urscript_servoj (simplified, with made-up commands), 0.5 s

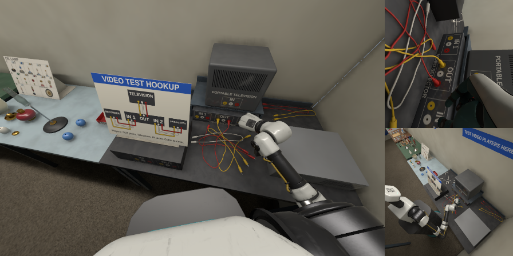R joints -11 41 123 25 -51 -38, 459 -368 118, 51 -45 -73, 66 75 0, 10, tips 16 29 124, 15 65 126, 6 44 74, -10 40 66, -21 39 60. Torso joints 368. Base. Head -9 52. Camera 77 -16 661, 59 -9 -80, -15 -99 0
servoj([-0.1877, 0.7186, 2.1499, 0.4420, -0.8874, -0.6685])
rq_move(229)
set_thumb([0.016, 0.029, 0.124])
set_index([0.015, 0.065, 0.126])
set_middle([0.006, 0.044, 0.074])
set_ring([-0.010, 0.040, 0.066])
set_little([-0.021, 0.039, 0.060])
set_torso([0.368])
set_base([0.000, 0.000, 0.0000])
set_head([-0.1510, 0.9000])

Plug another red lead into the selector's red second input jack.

servoj([-0.3704, 0.8736, 2.1902, 0.0844, -0.8810, -0.1321])
set_index([0.016, 0.064, 0.126])
